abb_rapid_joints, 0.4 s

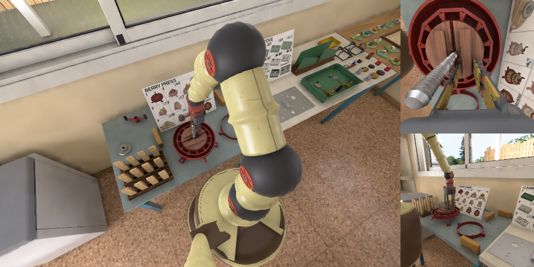R joints 0 9 38 106 0 27 85, 482 4 875, -1 0 -100, 100 9 -1, 34. Torso joints 234. Base. Camera 36 167 1706, 44 -18 -88, -38 -93 0
MoveAbsJ [-0.4,9.2,38.4,105.9,0.0,26.7,85.0], vmax, fine, tool0;
g_MoveTo 34.3;
Set_torso [233.9];
Set_base [0.0,0.0,0.0];

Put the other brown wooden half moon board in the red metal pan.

MoveAbsJ [-0.6,6.6,37.0,107.0,-0.5,29.2,85.7], vmax, fine, tool0;
g_MoveTo 34.5;
